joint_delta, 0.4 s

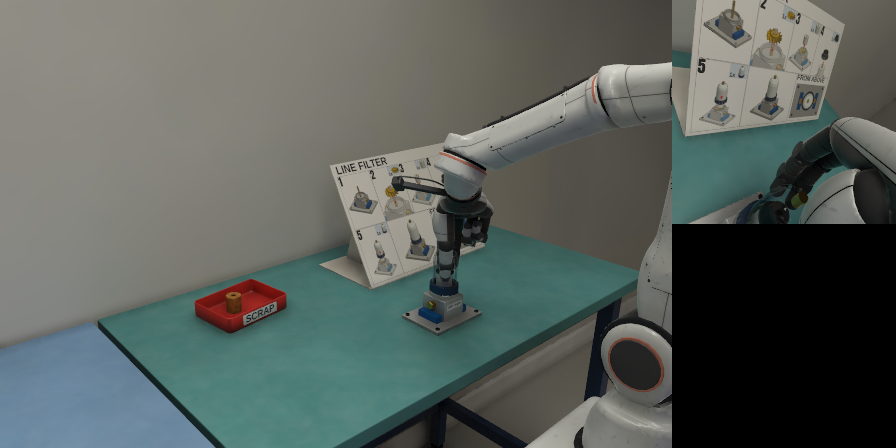R joints 3 -10 128 -58 52 66, 519 -118 118, 3 -2 -100, 58 -81 3, 40, tips 22 36 176, 34 99 178, 9 96 177, -14 61 79, -31 60 72. Torso joints 437. Base. Camera -217 821 614, 71 -62 -33, -66 -76 0

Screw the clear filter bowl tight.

R439660329413892726485t503529491i498485497m499488496r500500500l501500500 B500500500
